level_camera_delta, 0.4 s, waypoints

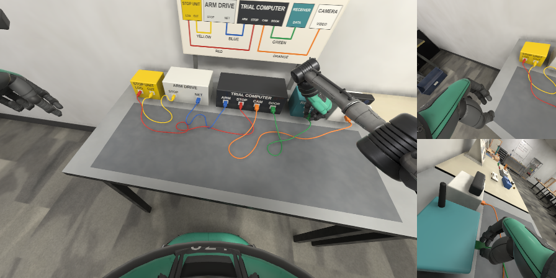R 421 477 470, 5 99 10, 90 0 -44, 8, tips 13 33 125, 24 57 127, 8 55 126, -10 43 56, -22 42 51. L -400 288 309, 32 95 4, 69 -21 -69, 20, tips 15 -29 124, 24 -64 126, 6 -64 125, -10 -40 66, -21 -39 60. Base. Head 0 49. Camera 527, 0 80 59, 100 0 0

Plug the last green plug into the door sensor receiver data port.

R502500508500500500492t504523492i497486495m498489495r500500500l501499501 L500500500499499499501t500500501i500500500m500500500r500500500l500500500 B500500500 E500500
